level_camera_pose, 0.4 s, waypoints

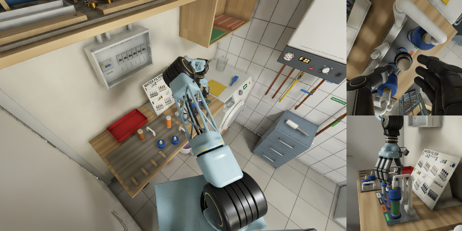R 223 874 924, 9 100 -2, 97 -9 -21, 54, tips 0 -40 176, 30 38 178, 0 37 178, -30 37 178. Camera 1045, 0 78 62, 100 0 0
R556718481509600498597491479054t500500500i500500500m500500500r500500500

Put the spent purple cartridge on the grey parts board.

R555726481509600498597491479054t500499499
